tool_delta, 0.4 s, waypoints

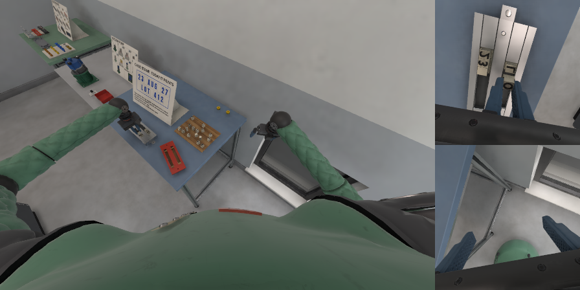R 256 690 482, -11 96 27, 99 13 -8, 110. L -508 740 560, 0 100 0, -65 0 -76, 15. Base. Camera 798, 0 85 53, 100 0 0

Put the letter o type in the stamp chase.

R500500500500500500500 L504499513500500500494 B500500500
